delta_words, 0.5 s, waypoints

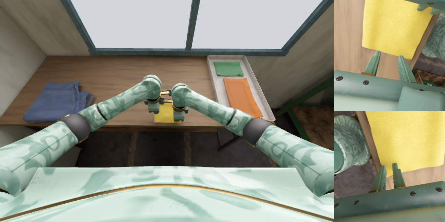R 54 599 303, -2 100 1, 0 -1 100, 16. L -57 571 347, 2 99 14, 0 14 -99, 40. Base. Head 0 60. Camera 1408, 0 87 50, 100 0 0

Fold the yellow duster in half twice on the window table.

R right 5 up 15 away 40 tipaway 5 open 24 L down 1 tipaway 0 B500500500
